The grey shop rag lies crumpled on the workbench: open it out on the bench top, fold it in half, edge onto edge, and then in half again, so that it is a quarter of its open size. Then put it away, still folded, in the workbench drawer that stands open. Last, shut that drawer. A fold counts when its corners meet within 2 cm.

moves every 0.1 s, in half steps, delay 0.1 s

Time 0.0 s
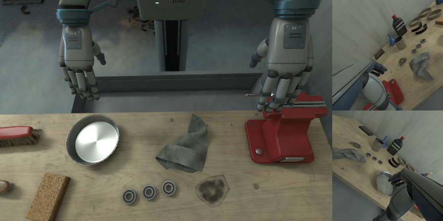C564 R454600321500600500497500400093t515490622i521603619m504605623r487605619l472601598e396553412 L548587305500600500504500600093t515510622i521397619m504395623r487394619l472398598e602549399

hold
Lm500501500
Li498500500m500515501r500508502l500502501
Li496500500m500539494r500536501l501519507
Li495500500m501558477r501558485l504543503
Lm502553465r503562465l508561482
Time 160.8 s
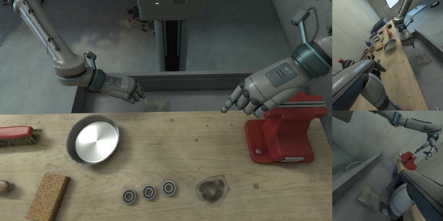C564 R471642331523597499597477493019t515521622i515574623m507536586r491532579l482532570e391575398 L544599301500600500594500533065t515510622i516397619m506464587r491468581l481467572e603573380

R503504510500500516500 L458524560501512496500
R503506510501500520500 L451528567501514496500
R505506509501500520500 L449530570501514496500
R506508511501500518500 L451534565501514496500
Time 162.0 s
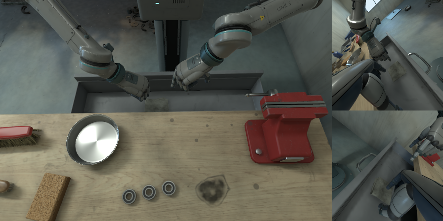C564 R473649338489599501599511493023t515518622i515577623m507536586r491532579l482532570e402560393 L515631337513599501599487509065t515510622i516397619m506464587r491469579l482468570e606578382

R506518513501500508500 L461574538499508496500e483522476
R505518509501500506500 L466570531500506498500
R503520506501500504500 L477564521500504500500
R501522504501500504500 L488560516
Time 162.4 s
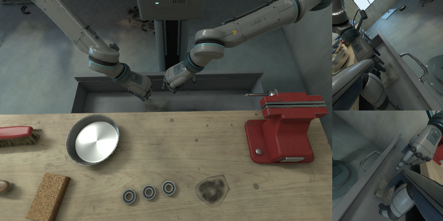C564 R473653341484599501598516493023t515518622i515577623m507536586r491532579l482532570e405558391 L507647344515599501599485504065t515510622i516397619m506464587r491469579l482468570e602582377

R500522502 L495554509
R502522500 L497554506500500500500
R500524500 L497552505e493524491
R500522500 L499548504e497526494
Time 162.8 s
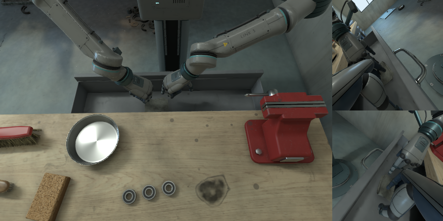C564 R474658341482598502598518493023t515518622i515577623m507536586r491532579l482532570e407559389 L506659346515599501599485503065t515510622i516397619m506464587r491469579l482468570e600586375

R500516500 L499536504
R500508500 L501522504
hold
L500502500
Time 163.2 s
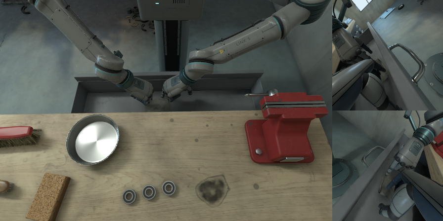C564 R474661341483598502598517493023t515518622i515577623m507536586r491532579l482532570e408560387 L506666347515599501599485504065t515510622i516397619m506464587r491469579l482468570e600590374

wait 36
L500502502
L503504504
L503508504
L502510502
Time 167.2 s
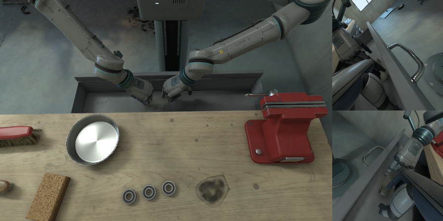C564 R473661341483598502598517493023t515518622i515577623m507536586r491532579l482532570e407560387 L506667347515599501599485504065t515510622i516397619m506464587r491469579l482468570e600590374

L500510502
L500506500
L500504500
hold
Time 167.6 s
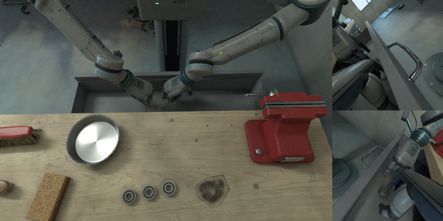C564 R474661341483598502598517493023t515518622i515577623m507536586r491532579l482532570e407560387 L506668348515599501599485504065t515510622i516397619m506464587r491469579l482468570e600590374

hold
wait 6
L500504500
L500506500
L500506500
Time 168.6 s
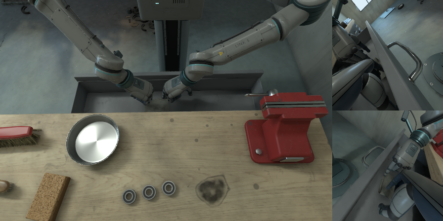C564 R474661341483598502598517493023t515518622i515577623m507536586r491532579l482532570e407560387 L506669348515599501599485504065t515510622i516397619m506464587r491469579l482468570e600591374

L500506500
L500508500
hold
hold
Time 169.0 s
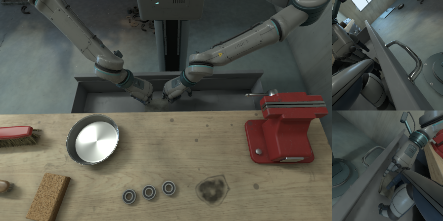C564 R474661341483598502598517493023t515518622i515577623m507536586r491532579l482532570e407560387 L506670347515599501599485504065t515510622i516397619m506464587r491469579l482468570e600591374

L500506500
hold
hold
hold
L500506500
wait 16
Li500501500
hold
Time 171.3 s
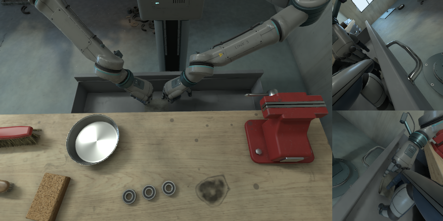C564 R474661341483598502598517493023t515518622i515577623m507536586r491532579l482532570e407560387 L506670348514599500599486504065t515510622i516397619m506464587r491469579l482468570e600591374

hold
L502506500
L502508500
hold
L502506500
R500502498
hold
